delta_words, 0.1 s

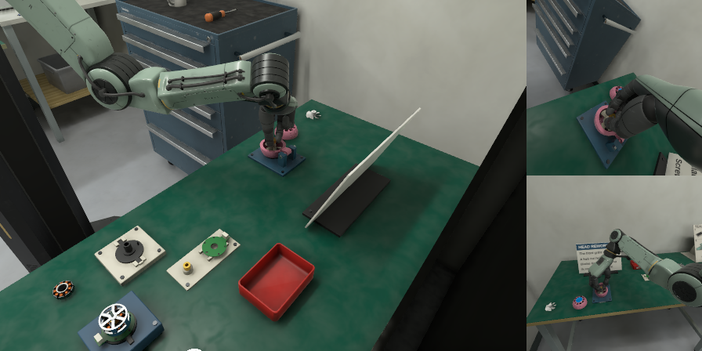R 29 509 729, 0 100 0, 26 0 97, 3, tips 24 46 147, 32 68 149, 8 67 148, -13 50 71. Base. Camera 569, 0 66 75, 100 -1 0

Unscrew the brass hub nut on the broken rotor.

R right 1 away 1 tipaway 0 open 23t494487501i500510500m501512502r500499507 B500500500
